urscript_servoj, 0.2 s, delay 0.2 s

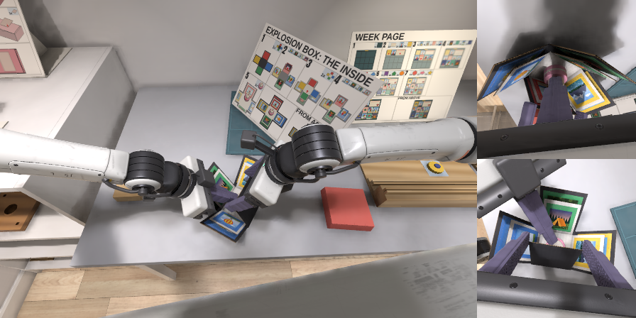R joints 68 47 -90 130 -127 64 34, 386 -61 95, 28 37 -88, 80 -60 0, 97. L joints 92 26 -126 110 -112 20 13, 386 -40 50, 8 -60 -80, 99 13 0, 0. Torso joints 405. Base. Head -10 54. Camera 141 -12 564, 58 -10 -81, -17 -98 0
servoj([1.1851, 0.8162, -1.5672, 2.2626, -2.2181, 1.1118, 0.5918]) # right
rq_move(61) # right
servoj([1.5987, 0.4495, -2.2007, 1.9247, -1.9500, 0.3457, 0.2273]) # left
rq_move(255) # left
set_torso([0.405])
set_base([0.000, 0.000, 0.0000])
set_head([-0.1735, 0.9407])

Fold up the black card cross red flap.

servoj([1.1826, 0.8163, -1.5689, 2.2613, -2.2219, 1.1122, 0.5937]) # right
rq_move(31) # right
servoj([1.5930, 0.4400, -2.2052, 1.9136, -1.9490, 0.3548, 0.2291]) # left
set_base([0.000, 0.000, 0.0001])
set_head([-0.1734, 0.9395])
